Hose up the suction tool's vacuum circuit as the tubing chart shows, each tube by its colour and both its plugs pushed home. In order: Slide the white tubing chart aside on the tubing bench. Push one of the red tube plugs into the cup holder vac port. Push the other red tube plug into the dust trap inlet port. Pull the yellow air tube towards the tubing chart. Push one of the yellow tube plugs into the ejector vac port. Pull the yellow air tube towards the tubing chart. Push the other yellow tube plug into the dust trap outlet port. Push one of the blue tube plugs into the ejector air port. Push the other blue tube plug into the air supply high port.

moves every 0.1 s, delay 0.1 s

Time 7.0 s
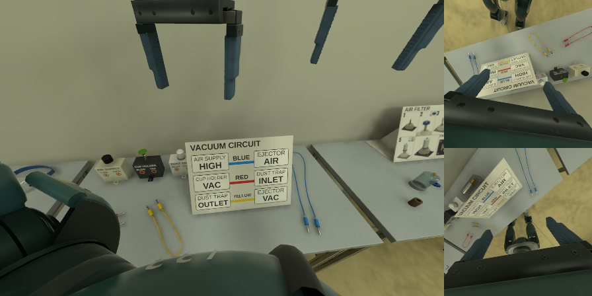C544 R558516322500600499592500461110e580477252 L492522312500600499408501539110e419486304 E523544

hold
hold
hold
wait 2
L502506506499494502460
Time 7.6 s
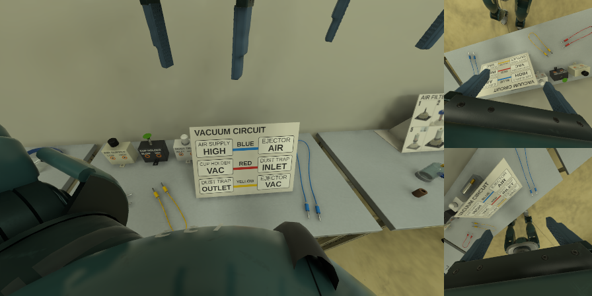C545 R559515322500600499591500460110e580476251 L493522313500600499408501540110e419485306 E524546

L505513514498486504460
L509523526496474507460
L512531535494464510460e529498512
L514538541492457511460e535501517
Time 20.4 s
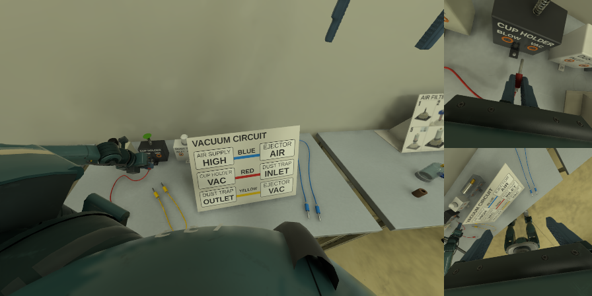C545 R559515322500600499591500460110e580476251 L419638354516589543598479507013e376543282 E524546

L513505513
L508504512
L503501511501500500500
L501500510
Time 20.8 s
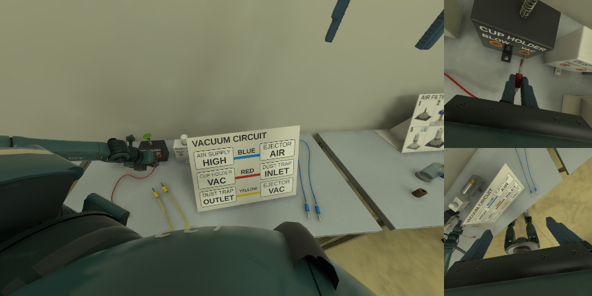C545 R559515322500600499591500460110e580476251 L424640360516589544598479507013e379543290 E524546

L499500511
L499500512
hold
hold
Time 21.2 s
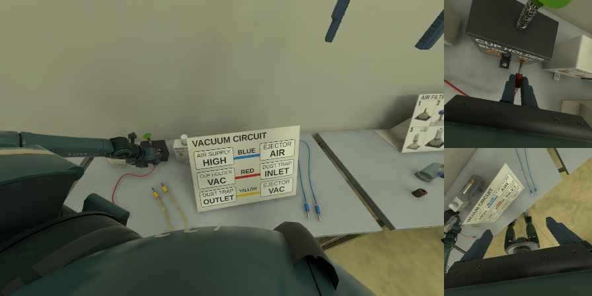C545 R559515322500600499591500460110e580476251 L423640363516589543598479507013e380543293 E524546

L500498502
L500498502
hold
L499499506
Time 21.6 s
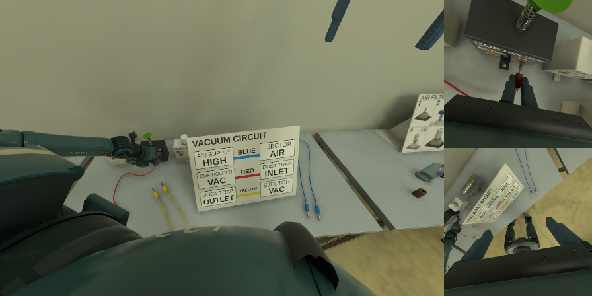C545 R559515322500600499591500460110e580476251 L424640364516589543598479507013e381543293 E524546

L499499511
L499500514
L498500516
L498500517
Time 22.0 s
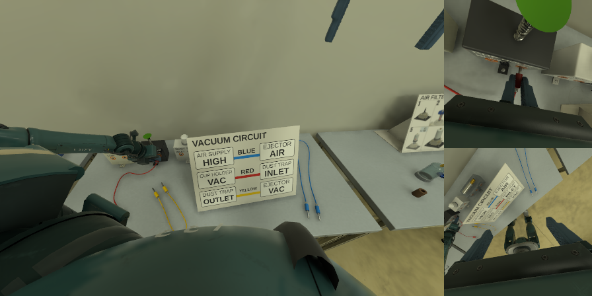C545 R559515322500600499591500460110e580476252 L423640368516589543597479507013e382543297 E524546

L498499519
L498499517
hold
hold
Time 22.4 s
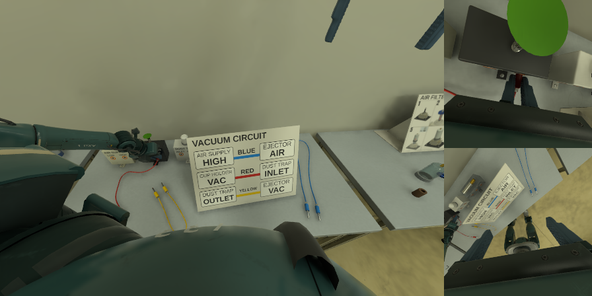C545 R559515322500600499591500460110e580476252 L423640370516589542598479507013e383543299 E524546

hold
L499499504
L500500499
L500500498
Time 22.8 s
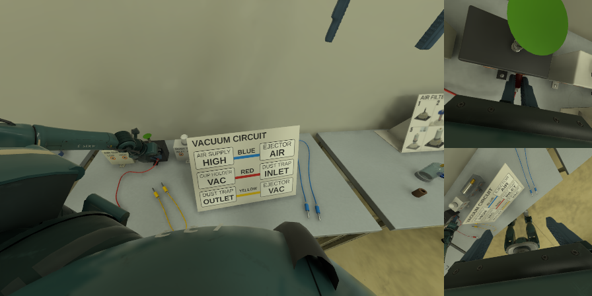C545 R559515322500600499591500460110e580476251 L423640370516589543598479507012e383543297 E524546

hold
hold
L500499499500500500517
hold
hold
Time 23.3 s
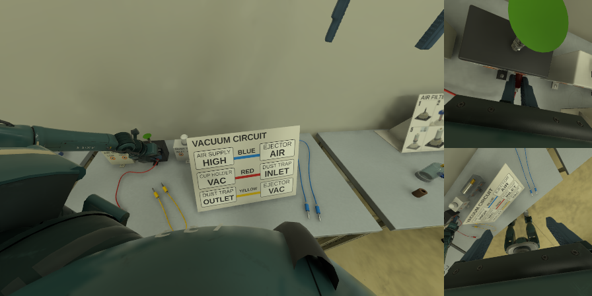C545 R559515322500600499591500460110e580476251 L423640370516588544598479507020e383543297 E524546

hold
L500499499
L499493494
L497485487500501500500
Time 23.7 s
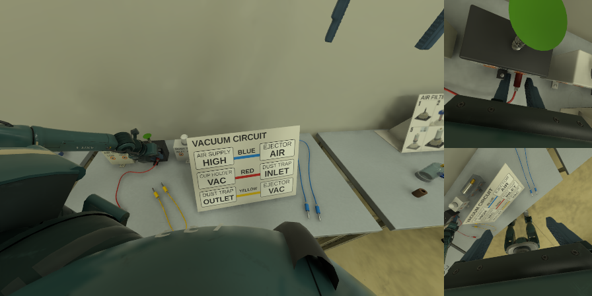C545 R559516322500600499591500460110e580476251 L423640369516588544598479507029e382543296 E524546

L494476476500507501500
L492472468499515501500
Re499500500 L491479466500524502500e486490459
L491490468500531502500
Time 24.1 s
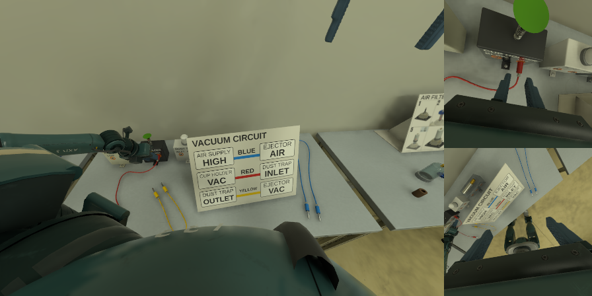C545 R559515322500600499591500460110e580476251 L420630359520589541598480494029e375541279 E524546

L491498470500534503500
L492500472501535502500
L491502471501537503500
L490503470502540503500e497504485
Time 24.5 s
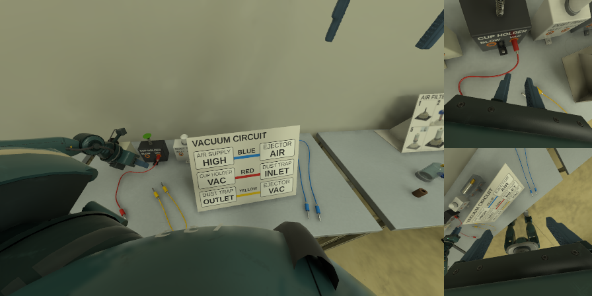C545 R559515322500600499591500460110e580476251 L416628347534589529585485449029e374538271 E524546

L490503467503544502500e497506484
L488504464504548502500e498505488
L487504461504552502500e500503490
L487505460504553501500e500503493
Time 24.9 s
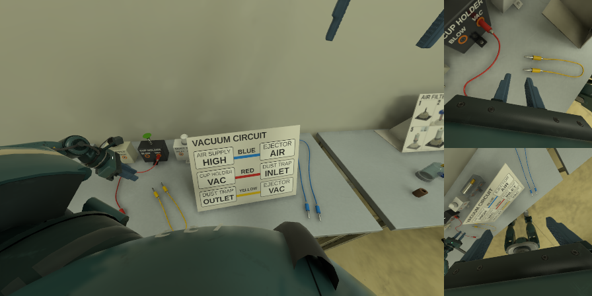C545 R559515322500600499591500460110e579476251 L412629333542590508538491408029e373540266 E524546

L487506459504553500500e500502496
Re500499500 L486508460504553499500e500500498
L486512463504550499500e501500500
L488517469504543498500
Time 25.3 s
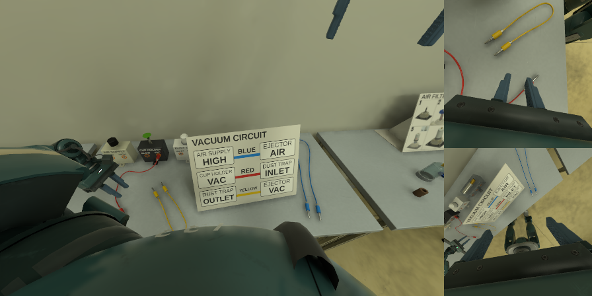C545 R559515322500600499591500460110e579476251 L406632316539590482465497407029e373540264 E524546

L492520479502529499500
L496519488501515500500
L499512496500506500500
L499504499
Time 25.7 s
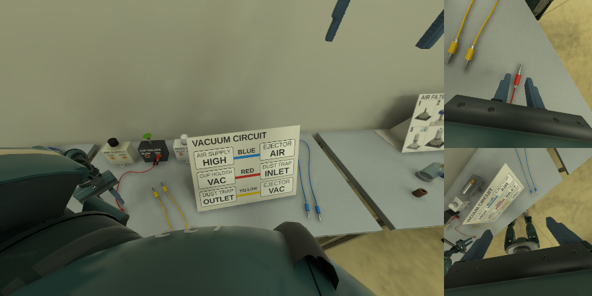C545 R559515322500600499591500460110e580476251 L403640308532591472434500425029e373541268 E524546

hold
hold
L499507501500502500500
L498514501500504500500e502497518
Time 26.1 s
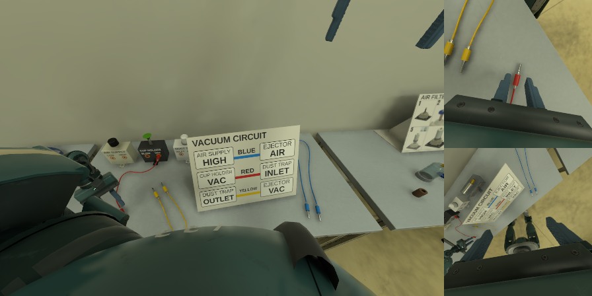C545 R559515322500600499591500460110e580476251 L403640308531591472433500426029e373541269 E524546

L498519501e504496524
L498519500501502500500e504498523
L499516501501501500500e503499518
L499512500e503500514
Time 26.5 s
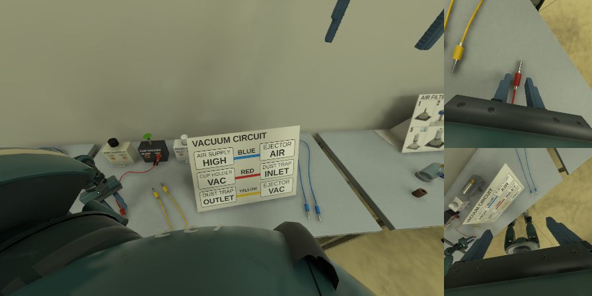C545 R559516322500600499591500460110e580476251 L402648308530591471430500429029e375540278 E524546

L500507500
hold
L500500500
L499500500500500500470
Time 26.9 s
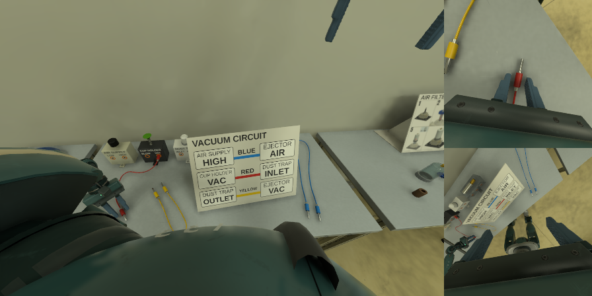C545 R559515322500600499591500460110e580476251 L402651308530591471430500429029e376540280 E524546

hold
L500500500
hold
hold
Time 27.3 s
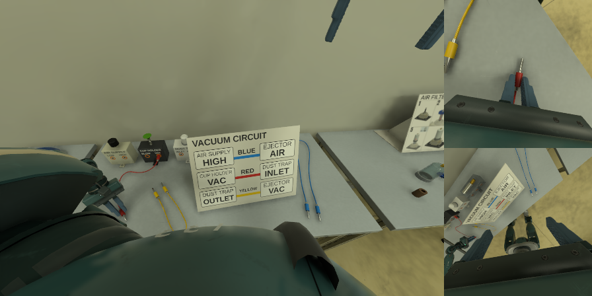C545 R559515322500600499591500460110e580476251 L402651308530591471430501429013e376540281 E524546

hold
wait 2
L500492500
Re500500499 L501482500500499500500e497492488
L503469502500496500500
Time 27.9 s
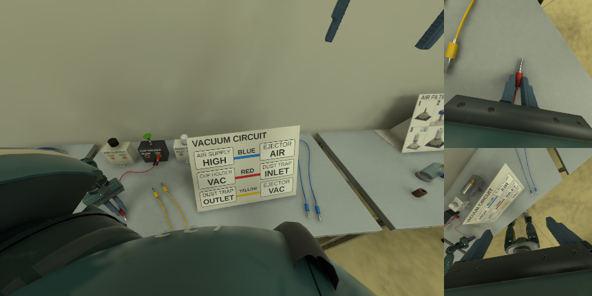C545 R559515322500600499591500460110e580476251 L402650308530591471430500429012e375540279 E524546

L506461506500491500500
L513465513500480500500
L521474519499469500500
L528484526499459500500
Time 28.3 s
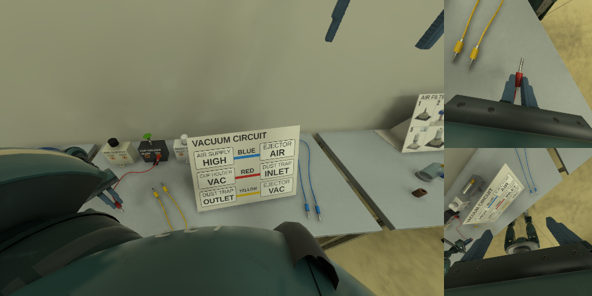C545 R559515322500600499591500460110e579476251 L405636311534591476441501419012e374535270 E524546

L531490531500454500500e499498493
L531494532501452500500e500498498
L530496531501453500500e501494505
L525498525501460499500e503490513
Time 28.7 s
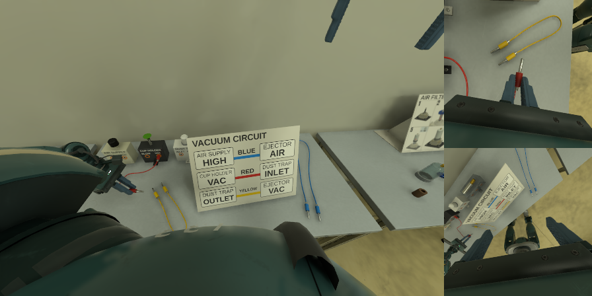C545 R559515322500600499591500460110e580476251 L418631324541591503508500400013e374533269 E524546

L520499520501468500500e504487518
L516500517500473500500e504491518
L516500517500474500500e503498516
L516500516500474500500e502507512
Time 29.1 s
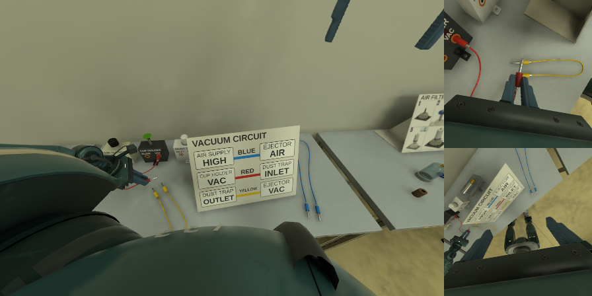C545 R559515322500600499591500460110e579476251 L427630333536591522551501414013e375530276 E524546

L516499516500474500500e502510512
L515500516500474500500
L516500518501473500500
L518502521501470500500
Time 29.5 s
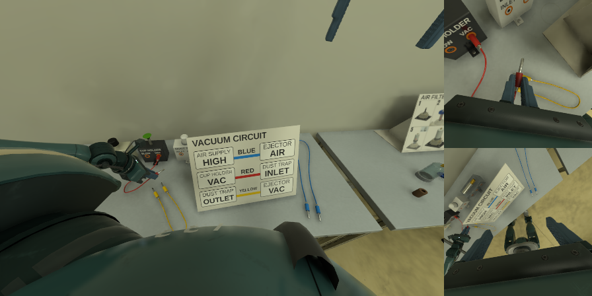C545 R559515322500600499591500460110e579476251 L434630339526591533578500438013e376535282 E524546

L521502523501466500500
L524504526501463500500
L528509529501463500500
L528514529501467500500
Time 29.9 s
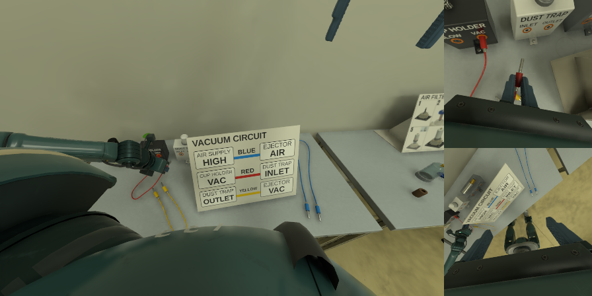C545 R559515322500600499591500460110e579476251 L443632349508591541598501481013e383545298 E524546

L523515522500478500500
L513513512500490500500
L505507505
hold
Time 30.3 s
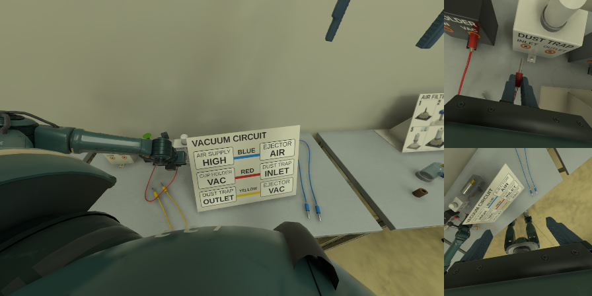C545 R559515322500600499591500460110e579476251 L451638356496591542600501507013e392552309 E524546

L500500500
hold
L500501502500499499500
L500504508
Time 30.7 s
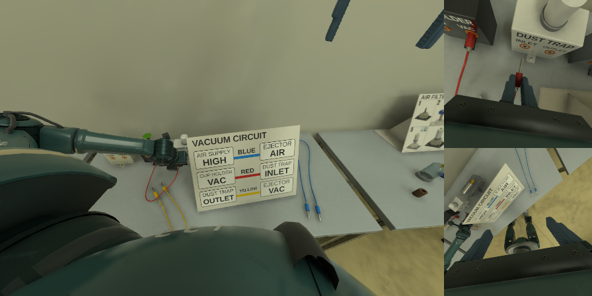C545 R559515322500600499591500460110e579476251 L451638357497591542600500508013e392552309 E524546

L500506513
L500504514
L499501512e503498504
L499499512e504497505
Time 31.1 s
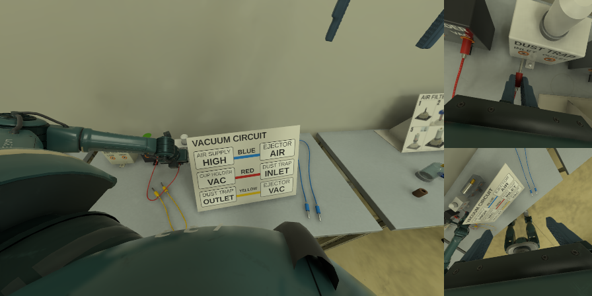C545 R559515322500600499591500460110e579476251 L451640362497591542600500508013e394553311 E524546

L499499511
L500500507
L500499504
hold
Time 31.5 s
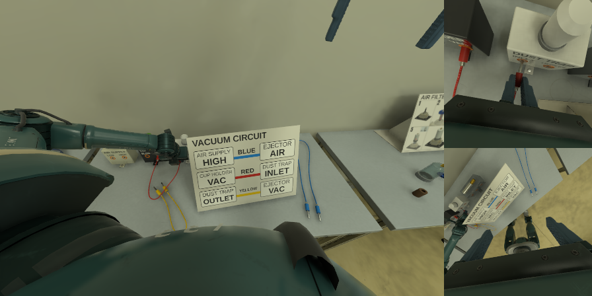C545 R559515322500600499591500460110e580476251 L451640365497591542600500508013e394552312 E524546

hold
L500499505
L499500510
L499500514
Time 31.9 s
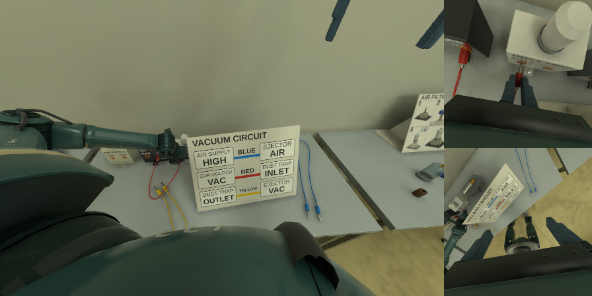C545 R559515322500600499591500460110e579476251 L451640367497591542600500508013e395552312 E524546

L499500516
L499500517
L498500519
L498499518
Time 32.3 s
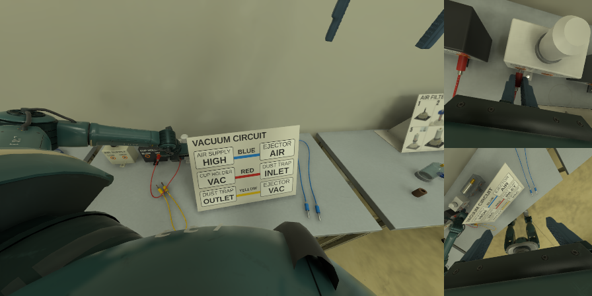C545 R559515322500600499591500460110e579476252 L451640371497591540600500508013e396553314 E524546

L499499511
hold
hold
L499500504
L500500500
